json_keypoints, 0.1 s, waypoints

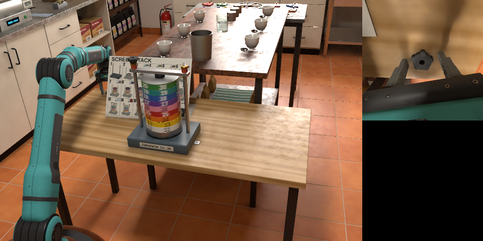R 766 595 19, 0 0 -100, -70 71 0, 64. Base. Camera -164 -1085 876, 57 66 -49, 74 -67 -6
{"arm": {"points": [765.9, 595.4, 138.5, 795.4, 565.3, 18.5, 736.0, 625.1, 18.6]}, "base": [0.0, 0.0, 0.000]}

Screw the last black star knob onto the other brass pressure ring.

{"arm": {"points": [765.7, 594.9, 138.2, 781.3, 579.5, 18.1, 749.9, 610.8, 18.2]}, "base": [0.0, 0.1, 0.000]}
